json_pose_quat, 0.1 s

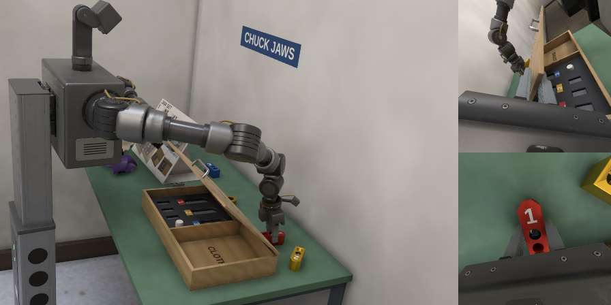R 619 -395 31, 17 -3 -98, -19 -98 0, 35. L 386 -23 254, 11 -98 -18, -67 7 -74, 14. Base. Camera -341 -1518 880, 51 78 -35, 85 -51 12
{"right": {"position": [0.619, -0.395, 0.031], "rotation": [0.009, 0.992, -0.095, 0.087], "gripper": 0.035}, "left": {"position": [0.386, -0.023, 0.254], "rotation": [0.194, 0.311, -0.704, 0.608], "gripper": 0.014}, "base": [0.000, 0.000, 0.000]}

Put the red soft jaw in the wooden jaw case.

{"right": {"position": [0.619, -0.395, 0.033], "gripper": 0.000}, "left": {"position": [0.387, -0.023, 0.254], "rotation": [0.194, 0.312, -0.703, 0.609], "gripper": 0.013}, "base": [0.000, 0.000, -0.001]}
